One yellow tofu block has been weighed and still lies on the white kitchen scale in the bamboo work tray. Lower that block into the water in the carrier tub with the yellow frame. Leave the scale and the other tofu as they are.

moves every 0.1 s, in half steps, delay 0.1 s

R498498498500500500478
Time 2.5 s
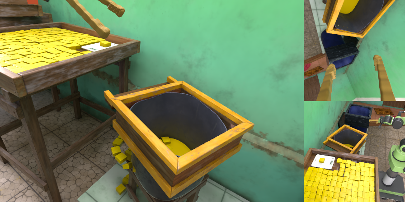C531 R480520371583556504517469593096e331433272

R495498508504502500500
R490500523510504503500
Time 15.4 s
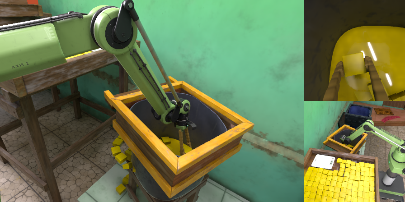C531 R565686427526594476432500426051e471526386

R500536498e502576506
R500540498e504578506
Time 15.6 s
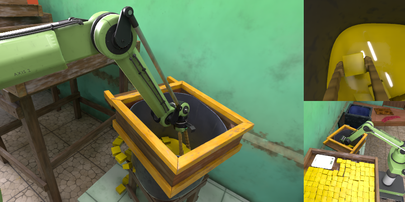C531 R564690427526594476432500426051e471530386

R500538500e503578508
R500532500e502572506
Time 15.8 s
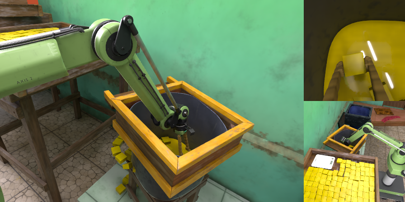C531 R565695427526594476432500426051e471535386

R500518500e502558506
hold
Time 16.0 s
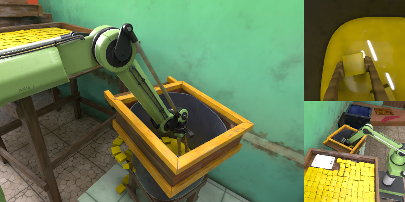C531 R565699427526594476432500426051e471539386

hold
hold
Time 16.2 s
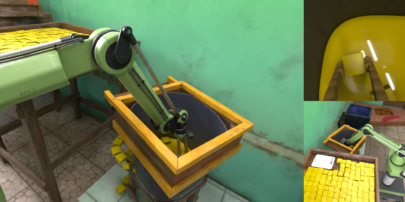C531 R565699427526594476432500426051e470540386

hold
hold
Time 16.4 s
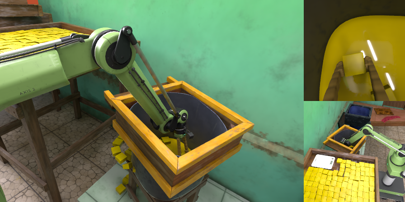C531 R565699427526594476432500426051e471540386

R500498498500500500514
hold
hold
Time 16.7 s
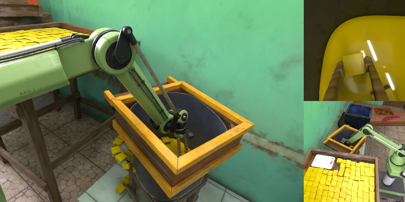C531 R565700427526594476432500426051e471540386

hold
hold
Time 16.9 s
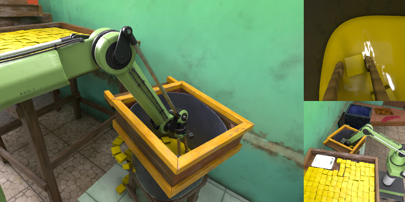C531 R565699427526594476432500426059e471540386

hold
R498494500
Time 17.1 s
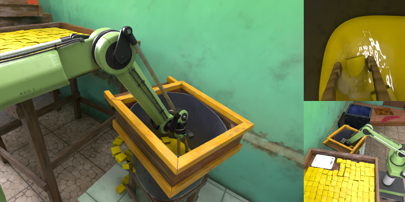C531 R565699427526594476432500426065e471540386

R498484500
R500466500
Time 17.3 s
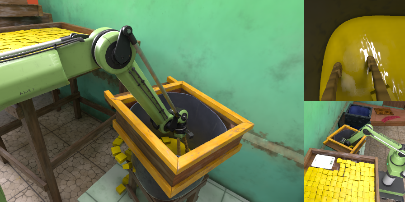C531 R565699427526594476432500426065e471540386

R500444498
R500420498
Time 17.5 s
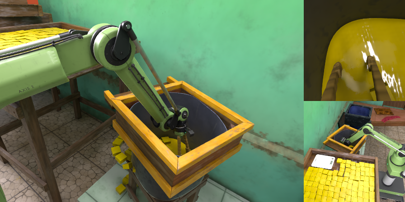C531 R565694427526594476432500426065e470537386

R500398498
R498386498
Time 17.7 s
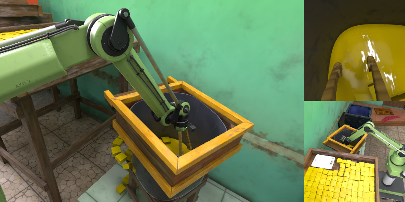C531 R565685427526594476432500426065e469530385

R498382498
R500382500
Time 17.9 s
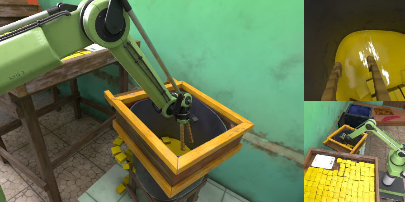C531 R565672427526594476432500426065e466520382

R500382500
R498382498
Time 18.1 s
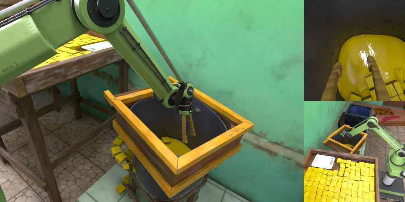C531 R565659427526594477432500426065e462510380

R498382498
R500382498
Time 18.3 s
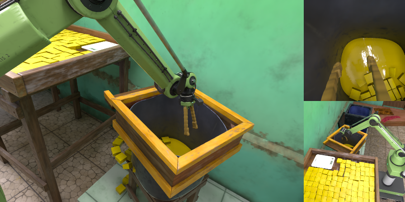C531 R564646427525594476432500426065e459502377

R500384498
R500384498500500498531
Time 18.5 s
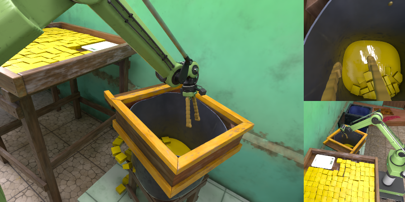C531 R565633427525594476432500426065e455494374

R498382498
R498382498
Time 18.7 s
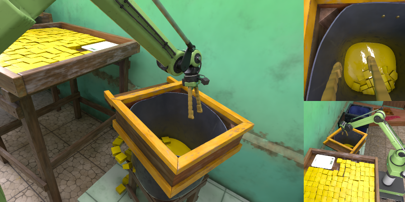C531 R565620427526594477432500426065e450487371

R500386500
R500404500
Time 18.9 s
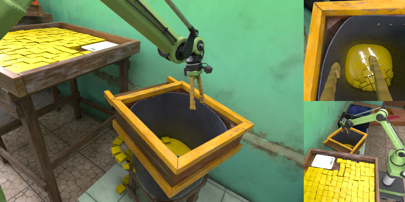C531 R564607427526594477432500426078e446481368

R500434498
R500462498
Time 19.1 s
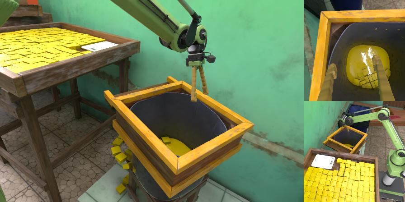C531 R564598427526594477432500426095e443477365

hold
hold
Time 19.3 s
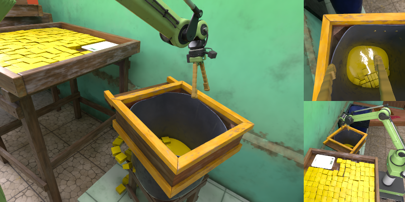C531 R565595427526594477432500426096e442475364

hold
hold
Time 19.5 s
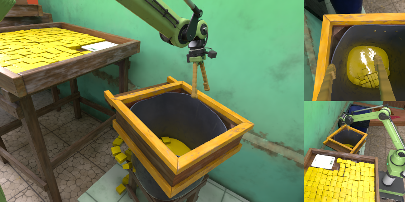C531 R565595427526594477432500426096e441475364

hold
hold
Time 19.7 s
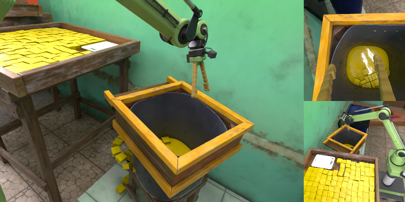C531 R565595427526594476432500426096e441475364

hold
hold
